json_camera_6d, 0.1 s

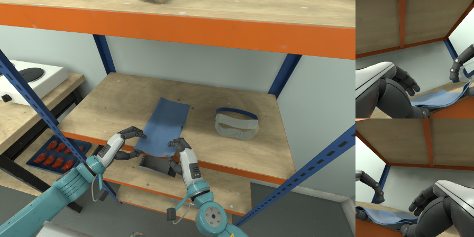R -22 108 537, -55 -18 82, 16 -98 -11, 29, tips 15 23 124, 21 67 125, 4 67 125. L -126 85 557, 71 2 71, -15 98 13, 36, tips 15 -20 125, 21 -70 125, 5 -72 125. Camera 1444, 0 -69 -73
{"right": {"position": [-0.022, 0.108, 0.537], "rotation": [-0.823, -0.066, -0.565, 0.157, -0.981, -0.113], "gripper": 0.029, "thumb": [0.015, 0.023, 0.124], "index": [0.021, 0.067, 0.125], "middle": [0.004, 0.067, 0.125]}, "left": {"position": [-0.126, 0.085, 0.557], "rotation": [0.691, 0.200, -0.695, -0.155, 0.980, 0.128], "gripper": 0.036, "thumb": [0.015, -0.020, 0.125], "index": [0.021, -0.070, 0.125], "middle": [0.005, -0.072, 0.125]}}

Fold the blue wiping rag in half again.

{"right": {"position": [-0.023, 0.110, 0.537], "rotation": [-0.822, -0.067, -0.565, 0.157, -0.981, -0.113], "gripper": 0.020, "thumb": [0.015, 0.028, 0.124], "index": [0.021, 0.062, 0.125], "middle": [0.004, 0.062, 0.125]}, "left": {"position": [-0.126, 0.087, 0.557], "rotation": [0.691, 0.200, -0.695, -0.155, 0.980, 0.128], "gripper": 0.028, "thumb": [0.015, -0.025, 0.125], "index": [0.021, -0.065, 0.125], "middle": [0.005, -0.068, 0.125]}}
